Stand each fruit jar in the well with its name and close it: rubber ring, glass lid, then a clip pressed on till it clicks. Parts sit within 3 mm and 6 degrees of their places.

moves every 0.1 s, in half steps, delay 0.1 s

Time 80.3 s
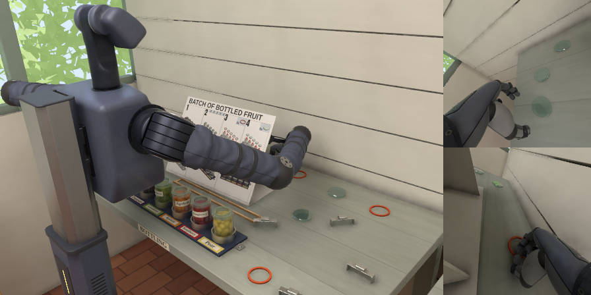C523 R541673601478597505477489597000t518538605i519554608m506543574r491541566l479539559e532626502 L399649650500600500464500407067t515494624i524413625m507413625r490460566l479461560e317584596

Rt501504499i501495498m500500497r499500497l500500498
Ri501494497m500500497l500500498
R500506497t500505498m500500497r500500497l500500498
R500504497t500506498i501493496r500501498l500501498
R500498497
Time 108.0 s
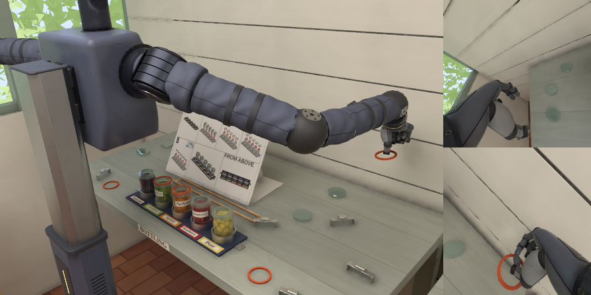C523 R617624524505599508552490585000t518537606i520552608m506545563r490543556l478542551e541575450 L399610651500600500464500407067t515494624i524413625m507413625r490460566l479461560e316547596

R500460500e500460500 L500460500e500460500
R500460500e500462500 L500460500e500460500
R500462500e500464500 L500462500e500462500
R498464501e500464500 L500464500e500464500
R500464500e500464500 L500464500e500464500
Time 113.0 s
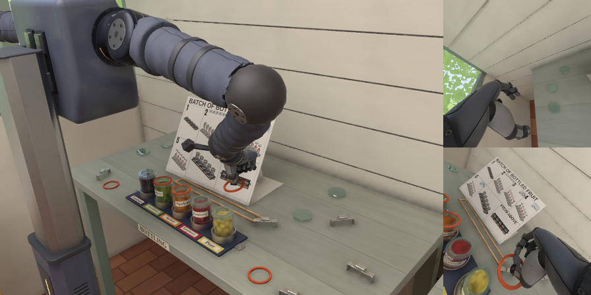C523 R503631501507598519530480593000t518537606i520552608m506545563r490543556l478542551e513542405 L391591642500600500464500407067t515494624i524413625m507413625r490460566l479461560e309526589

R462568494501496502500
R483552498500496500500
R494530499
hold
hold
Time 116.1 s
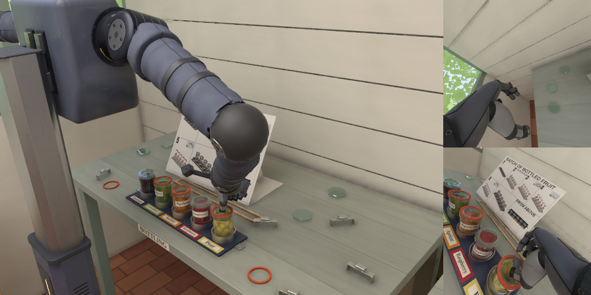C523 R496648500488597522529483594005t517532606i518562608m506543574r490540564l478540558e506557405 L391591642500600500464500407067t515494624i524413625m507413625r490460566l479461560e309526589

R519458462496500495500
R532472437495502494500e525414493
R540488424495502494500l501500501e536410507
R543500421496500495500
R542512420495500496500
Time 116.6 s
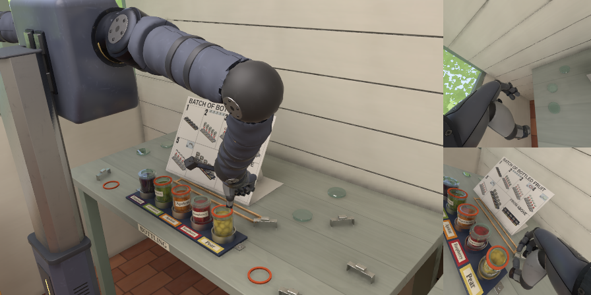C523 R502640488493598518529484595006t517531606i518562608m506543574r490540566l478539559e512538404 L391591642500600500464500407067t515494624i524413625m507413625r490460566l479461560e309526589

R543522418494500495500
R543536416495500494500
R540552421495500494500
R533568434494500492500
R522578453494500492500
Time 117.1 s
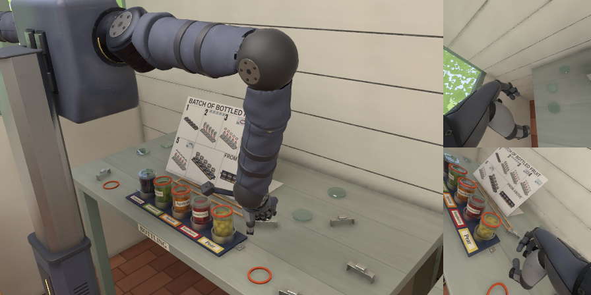C523 R514648466498599514528487595006t517531606i518562608m506543574r490540566l479539560e517530407 L391592643500600500464500407067t515494624i524413625m507413625r490460566l479461560e309526589

R514574472495502494500
R507560487496502495500
R503540498
R501518502
hold
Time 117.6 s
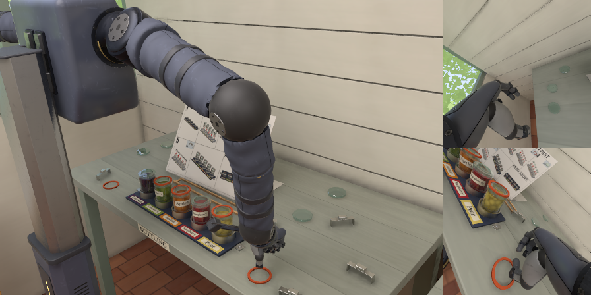C523 R518665459503599511528489595006t517531606i518562608m506543574r490540566l479539560e506547401 L391591642500600500464500407067t515494624i524413625m507413625r490460566l479461560e309526589

hold
hold
hold
R499518498
R499536498497498500500e496532508
R500538500e503532513
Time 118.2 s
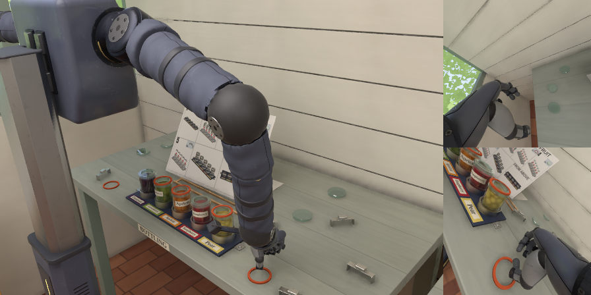C523 R518667459503599510528489595006t517531606i518562608m506543574r490540566l479539560e505549401 L391591642500600500464500407067t515494624i524413625m507413625r490460566l479461560e309526589

R503530500500500500500e505524514
R500518500e501514507
Re500506503
hold
Rt500503501i500496500
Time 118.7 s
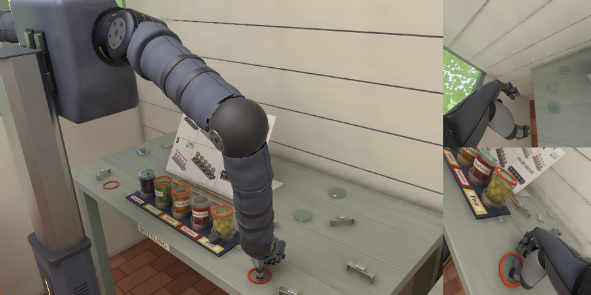C523 R518673459503600509527490596005t517532605i518562608m506543574r490540566l479539560e506554403 L391591642500600500464500407067t515494624i524413625m507413625r490460566l479461560e309526589

Rt500504501i500495500
Rt501504501i501495500
Ri501495500
Ri501495500
Rt500501501i500495500
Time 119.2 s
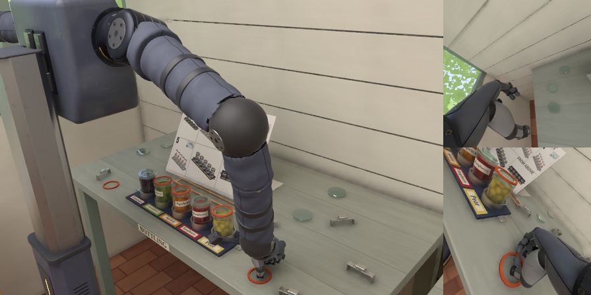C523 R518673459503600509527490596000t517536605i519557608m506543574r490540566l479539560e506554403 L391591642500600500464500407067t515494624i524413625m507413625r490460566l479461560e309526589

Rt500502501i500496500
Rt500498501i500499500
Rt501502498i501496497m500500499r500500499l500500499
Rt501507496i502492495m500500497r500500497l500500497
Rt501506497i501493496
Rt501508497i501493496m500500497r500500497l501500497
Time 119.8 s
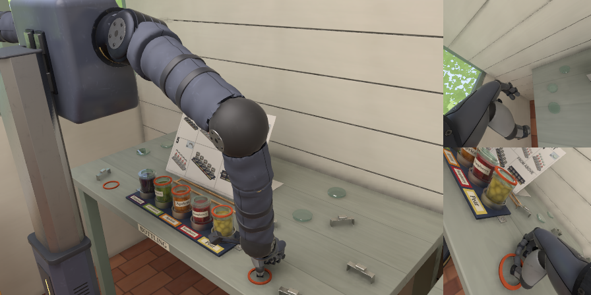C523 R518673459503600510527490596000t518536605i520553607m506543573r490540565l479539559e506554403 L391591642500600500464500407067t515494624i524413625m507413625r490460566l479461560e309526589

Ri500492496m500500497r500500497l501500498
Rt501509496i501491495m500500497r500500497l500500498
Rt501510495i500491494m500500497r500500497l500500498
R499500498
R500494500t502512494i501489493m500500497r500501497l500501498
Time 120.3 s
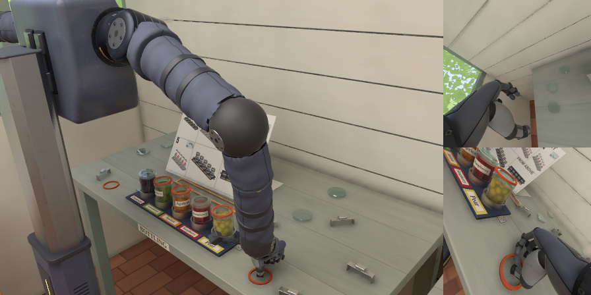C523 R518673459503599510527490596000t517537605i520552608m506543568r490540561l479539555e506554403 L391591642500600500464500407067t515494624i524413625m507413625r490460566l479461560e309526589

R500482500
R500462500t503508496i502492495m500500497l500501498
R497444502502496499500t502505498i500494497m500501498r499501498l500501498
R489424516503494498500
R480412530504492499500t501506497i499494496m500501499l500501499
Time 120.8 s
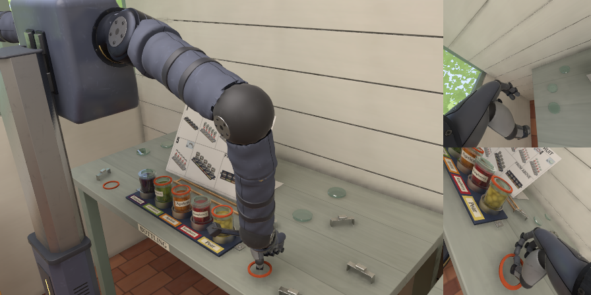C523 R518665459503599510526490596000t518537606i521552608m506544564r490541557l478541552e508547403 L391591642500600500464500407067t515494624i524413625m507413625r490460566l479461560e309526589

R468416547503490500500i501494496m500501499r500502499
R459428562503490500500t501507496i501493495
R451444574504490499500t501508496
R446456577504492499500i502492495
R443468583506492501500
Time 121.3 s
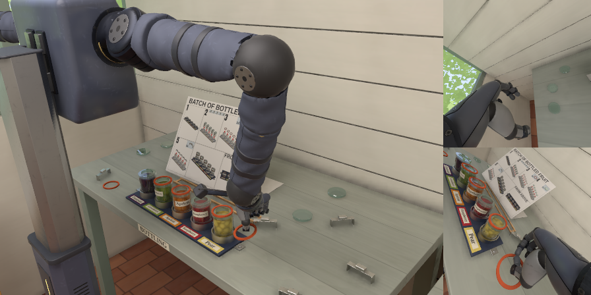C523 R509645473503599513518486597000t518537606i519552608m506545562r490543556l478542551e516531406 L391591642500600500464500407067t515494624i524413625m507413625r490460566l479461560e309526589

R442476585506490501500t501505497i501495496
R442484585504490499500
R443488587504490499500
R442494588504490499500i501495497
R441498587504490499500t501507497i501494497
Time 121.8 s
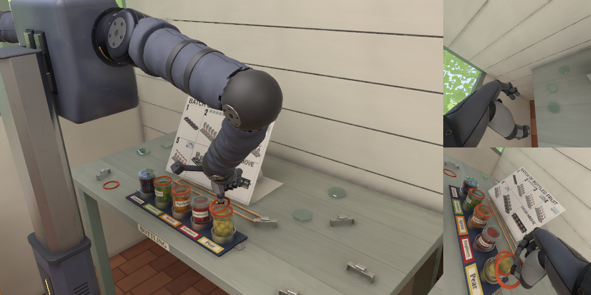C523 R493639495502598517510482598000t518537606i519552608m506545562r490543556l478542551e510546404 L391591642500600500464500407067t515494624i524413625m507413625r490460566l479461560e309526589

R444506581504490499500t501508496i501493496
R451516571503492500500t502509496i502492495
R467528549503494500500t502510495i502491494
R484532525503496500500t502511494i502490493
R495522509t502511493i502489492
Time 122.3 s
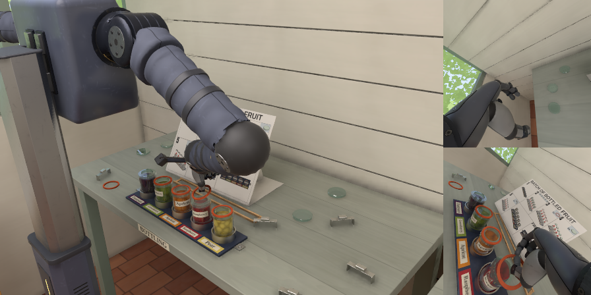C523 R479642515501598521503479598000t517537606i520552608m506545562r490543556l478542551e506568413 L391591642500600500464500407067t515494624i524413625m507413625r490460566l479461560e309526589

R498508501500498500500
hold
hold
hold
R503498500499500511500
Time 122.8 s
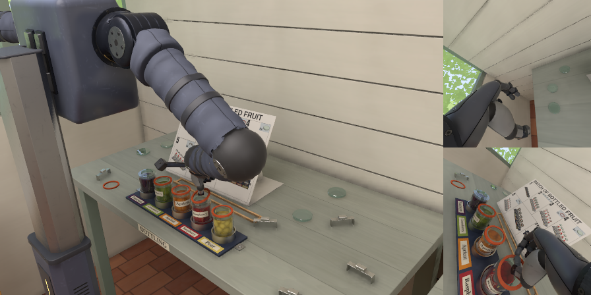C523 R478645516501598521501479598000t517537606i519552608m506545562r490543556l478542551e506571414 L391591642500600500464500407067t515494624i524413625m507413625r490460566l479461560e309526589

R503496500496498524500
R506496501494496528500
R504498502492496529500
R504500502493498531500
R501500502495498526500
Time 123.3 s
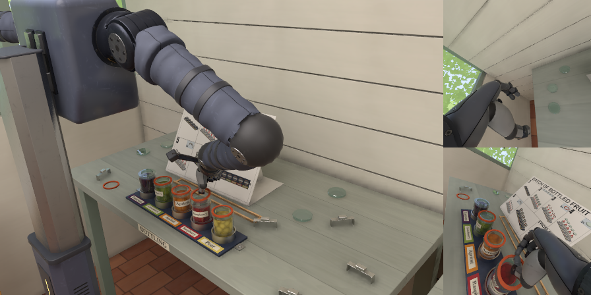C523 R478644516479596516503484599000t517537606i519552608m506545562r490543556l478542551e513566418 L391591642500600500464500407067t515494624i524413625m507413625r490460566l479461560e309526589

R501500502497498515500
R502500499499500506500
hold
hold
hold
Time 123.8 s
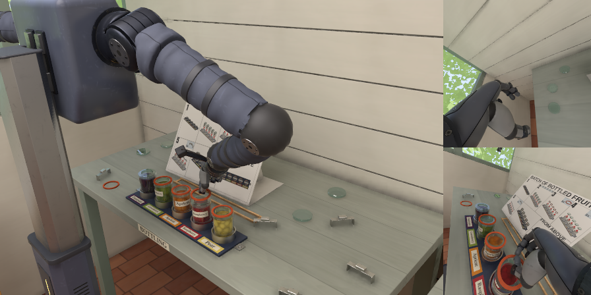C523 R478644516469594514504486599000t517537606i519552608m506545562r490543556l478542551e518563421 L391591642500600500464500407067t515494624i524413625m507413625r490460566l479461560e309526589

hold
R497510500498500501500
R496518498
R499518498498500501500
R500516500
R500510503
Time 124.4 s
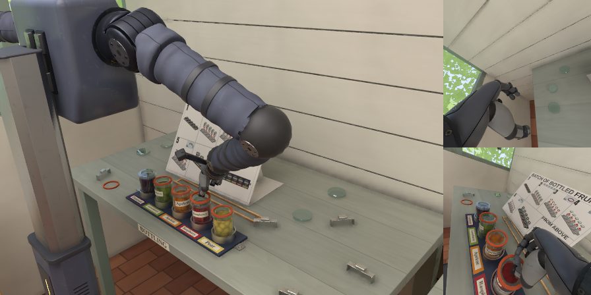C523 R478647516469594513504487599000t517537606i519552608m506545562r490543556l478542551e518564422 L391591642500600500464500407067t515494624i524413625m507413625r490460566l479461560e309526589

R500504503
R501502502
R500502503t502509495i502492494
R500500503t501503498i501497498
Rt500499500i500501500
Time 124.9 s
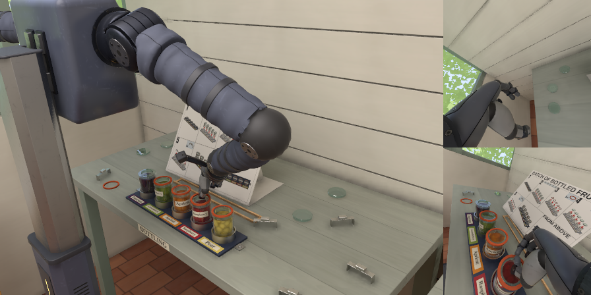C523 R478649517469594513504488599000t517537606i519552608m506545562r490543556l478542551e517566423 L391591642500600500464500407067t515494624i524413625m507413625r490460566l479461560e309526589

Rt500498500i500502500
Rt500496500i499504500
Rt500493502i499510500m500499502r500499502l500499501
Rt500496501i499508500m500499507r500498504l501498503
Rt500499500m500499508r500499503l501498505
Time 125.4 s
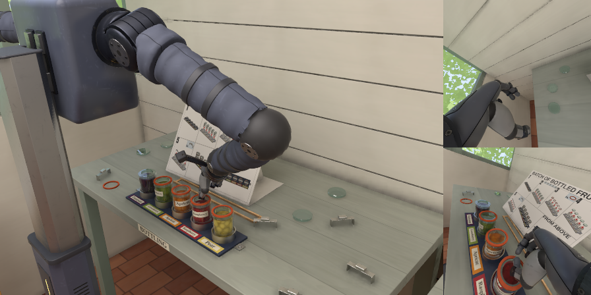C523 R478649517469594513504488599003t517533606i518557608m506545563r490543556l478542551e517566423 L391591642500600500464500407067t515494624i524413625m507413625r490460566l479461560e309526589

Rm500499507r500499506l500499503
Rm500500505r500499505
Rm500500502r500500504l500500502
Rt501500500m500500502r500500502
Rm500500502r500500502
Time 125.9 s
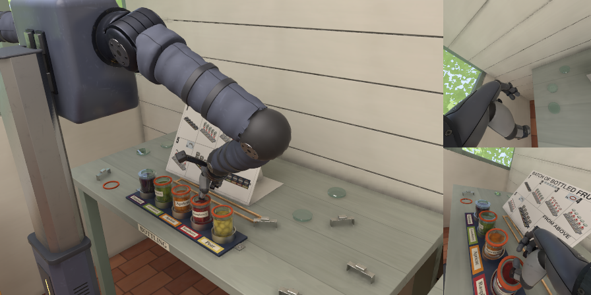C523 R478649517469594513504488599006t517532606i518562608m506543572r490541564l478539556e517566423 L391591642500600500464500407067t515494624i524413625m507413625r490460566l479461560e309526589

Rl500500502
Lt500502500i499497500m499505499
Rr500500501 Lt500507501i496491501m498522490
Rl501500501 Lt500513500i494486500m499536472
Lt500515498i493486498m500536459
Lt500511498i498492498m499521463
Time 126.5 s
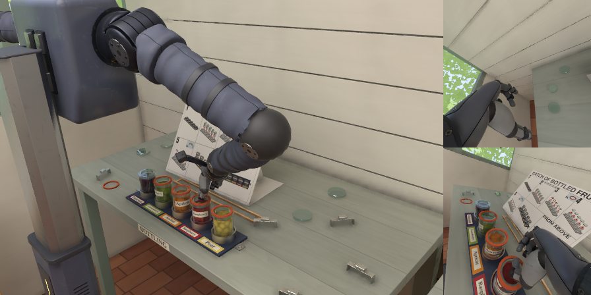C523 R478649517469594513504488599006t518532606i518562608m506543574r490540566l479539559e517566423 L391591642500600500464500407067t515504625i520401626m507443606r490460566l479461560e309526589

Li498494498m500507478
Li497498499m501502490
Lm501501496
R502496499 L500504500t500496501i498504501
R503472498500504500500 L499528498500506500500t500488502i499511502
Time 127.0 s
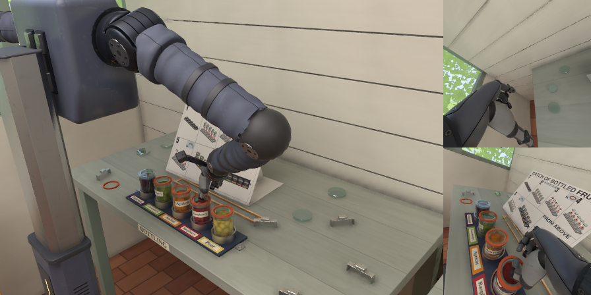C523 R478649517469594513504488599006t518532606i518562608m506543574r490540566l479539559e517566423 L391591642500600500464500407072t515512623i515394624m506457575r490460566l479461560e309526589

R512448493499510498500 L500556497502510499500t500486501i500511501
R537440476496520495500 L499582496503514498500t500488498i500513496
R564448458497530492500 L500600490503518498500t500490493i500511492
R581470447495534491500 L499608483504520499500t500489486i501514483
R591488445494534492500e495434464 L502608476504522499500t501489485i501511486
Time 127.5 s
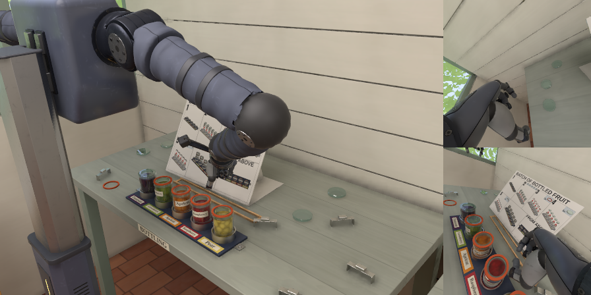C523 R488636511475596516521489597006t518532606i518562608m506543574r490540566l479539559e516556414 L391611641501600501452502412042t515493620i515415620m506457575r490460566l479461560e311526592

R596494444494534495500 L503604468503522498500t501489488i501510491
R596494444492534493500 L502602460502520499500t501488494i501509498e541512549
R593492443492532493500 L502596450502520499500t501488498i501512500e553514555
R593486443492534493500 L502590438503522498500t501490500i501510500e555524551
R593478443492534493500 L505578425503522498500t501494500i501505500e549534538
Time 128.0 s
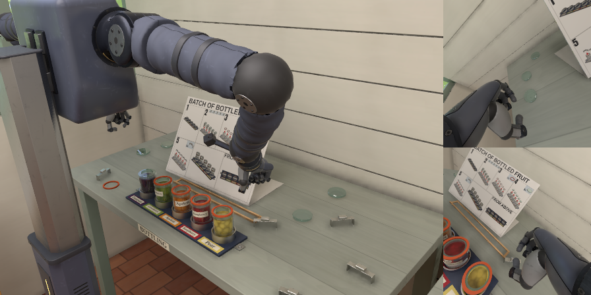C523 R514634496486598516549493587006t518532606i518562608m506543574r490540566l479539559e516538407 L392639630503600503436504423015t517475607i517433608m506457575r490460566l479461560e322530605

R592472446492534493500 L507566414503520498500t500497500i500503500e541544527
R588464447492534496500 L508552405502520496500t500503499i501502499e531546517
R585456447492534496500 L506542397502520496500t500500498i501507497m500500498r500500498l500499498
R580446450490534497500 L506528394502520496500t500498500i500501500m500499500r500500501l500500499
R575434457490534497500 L505518392502520499500t500495499i500504499m500500499r500500499
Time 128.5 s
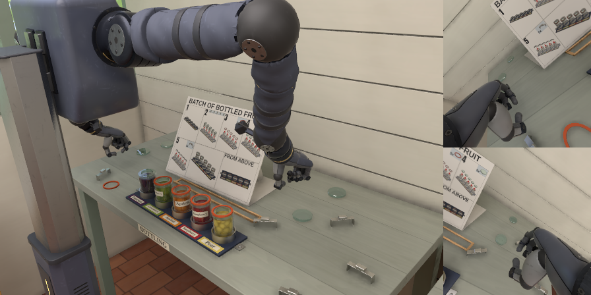C523 R539624481495599511574496567006t518532606i518562608m506543574r490540566l479539559e518518409 L394654605506600505423508437008t517471605i518440606m506457574r490460565l478461559e332541612

R563420464490534497500 L506526404502520499500t500499501i499497501m500500501r500500501
R551410471490532497500 L504540421502518499500t500499501
R535404480489532499500e484384555 L502546453500514497500t500500501
R524408489490530500500e479386564 L499544483499510498500
R512424496493522501500e477408558 L498528497500506500500
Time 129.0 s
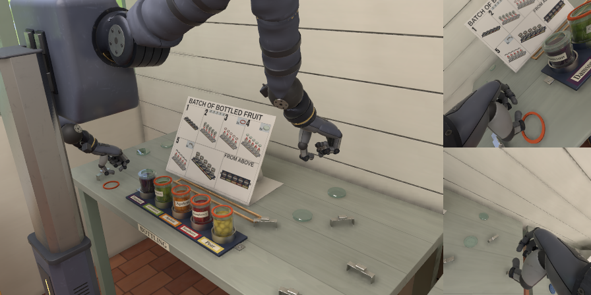C523 R553601473499600503591499542006t518532606i518562608m506543574r490540566l479539559e515490418 L396663585509599505414511450006t517468607i518438607m506457574r490460566l478461559e339555612

R504446499494516499500e478434547
R500472497
L502498499
R503500498
hold
